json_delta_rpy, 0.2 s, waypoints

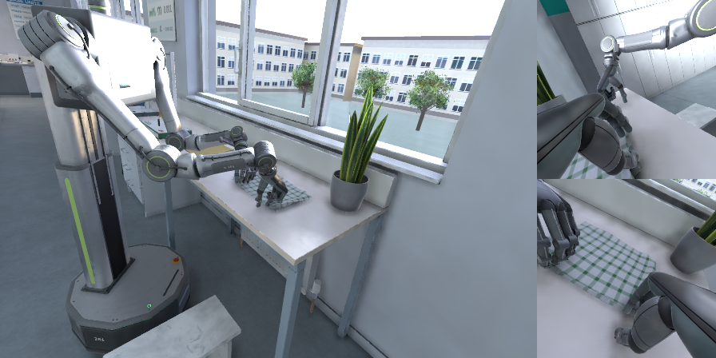R 688 -107 874, -28 -1 -96, 70 69 -21, 16, tips 18 32 148, 18 80 149, 7 52 88, -12 48 79, -25 46 71. L 557 66 885, -3 -43 -90, -58 74 -34, 34, tips 16 -27 149, 25 -79 149, 5 -79 149, -15 -80 145, -32 -83 130. Camera 738 -1000 1380, -4 91 -41, 99 8 9

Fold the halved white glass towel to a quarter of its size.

{"right": {"position": {"x": 0.2, "y": -0.2, "z": -0.8}, "rotation": {"roll": -0.1, "pitch": 0.0, "yaw": -0.1}, "grip": 0.16, "thumb": {"thumb_x": 0.1, "thumb_y": -0.1, "thumb_z": 0.0}, "index": {"index_x": -0.4, "index_y": 2.0, "index_z": 0.8}, "middle": {"middle_x": -0.2, "middle_y": 0.0, "middle_z": 0.1}, "ring": {"ring_x": -0.1, "ring_y": 0.1, "ring_z": 0.2}, "little": {"little_x": -0.2, "little_y": 0.0, "little_z": -0.4}}, "left": {"position": {"x": 8.8, "y": -6.3, "z": -3.0}, "grip": 0.27, "thumb": {"thumb_x": 0.9, "thumb_y": -4.0, "thumb_z": -1.6}, "index": {"index_x": 0.0, "index_y": -0.2, "index_z": 0.0}, "middle": {"middle_x": 0.0, "middle_y": -0.1, "middle_z": 0.1}, "ring": {"ring_x": 0.0, "ring_y": 0.6, "ring_z": 0.0}, "little": {"little_x": 0.0, "little_y": 0.1, "little_z": 0.0}}}
